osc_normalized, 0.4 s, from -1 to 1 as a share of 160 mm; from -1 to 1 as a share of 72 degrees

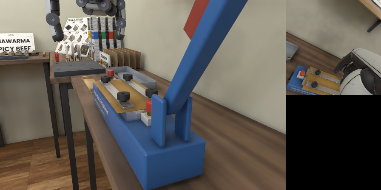R 486 -46 194, 1 0 -100, 97 -25 1, 68, tips 21 6 176, 21 128 178, 9 61 105, -14 58 94, -30 55 85. Base. Camera 411 -507 205, 37 88 -31, 92 -39 0

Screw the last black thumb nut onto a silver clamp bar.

[-0.054, -0.057, 0.028, 0.001, 0.003, 0.023, -0.43, -0.001, -0.095, -0.005, -0.001, 0.101, -0.011, 0.000, 0.000, 0.000, 0.000, 0.000, 0.000, 0.000, 0.000, 0.000, 0.000, 0.000, 0.000]
